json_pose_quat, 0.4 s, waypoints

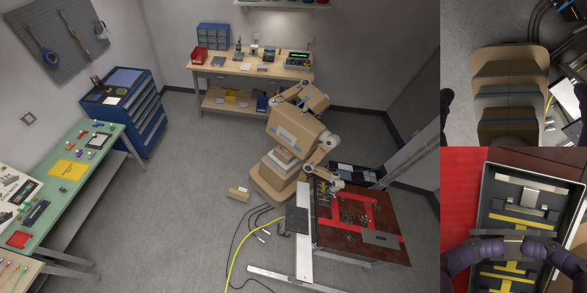R -43 -506 42, 0 -1 -100, -74 67 -1, 13, tips 0 -16 130, 0 14 130. L 283 -26 337, 0 0 -100, 0 -100 0, 126, tips 0 75 146, 0 -74 147. Base. Camera -1148 -536 1673, 36 51 -78, 79 -61 -4
{"right": {"position": [-0.043, -0.506, 0.042], "rotation": [0.004, 0.406, -0.914, 0.005], "gripper": 0.013, "thumb": [0.000, -0.016, 0.130], "index": [0.000, 0.014, 0.130]}, "left": {"position": [0.283, -0.026, 0.337], "rotation": [0.001, -1.000, 0.000, 0.001], "gripper": 0.126, "thumb": [0.000, 0.075, 0.146], "index": [0.000, -0.074, 0.147]}, "base": [0.000, 0.000, 0.000]}

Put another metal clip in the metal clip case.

{"right": {"position": [-0.048, -0.499, 0.042], "rotation": [0.005, 0.330, -0.944, 0.001], "gripper": 0.000, "thumb": [0.000, -0.013, 0.128], "index": [0.000, 0.009, 0.128]}}
